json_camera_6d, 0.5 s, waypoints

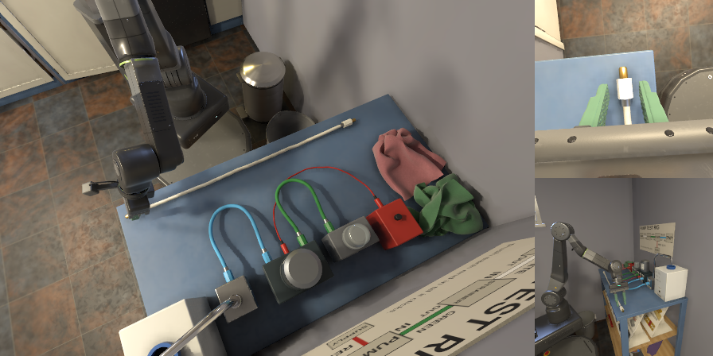R -361 83 763, -39 49 78, -42 -85 33, 36. Base. Camera 785, 0 -37 -93
{"arm": {"position": [-0.361, 0.083, 0.763], "rotation": [-0.823, 0.198, -0.532, -0.416, -0.848, 0.328], "gripper": 0.036}, "base": [0.000, 0.000, 0.000]}

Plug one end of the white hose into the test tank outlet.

{"arm": {"position": [-0.363, 0.093, 0.789], "rotation": [-0.822, 0.202, -0.533, -0.421, -0.846, 0.328], "gripper": 0.036}, "base": [0.000, 0.000, 0.000]}
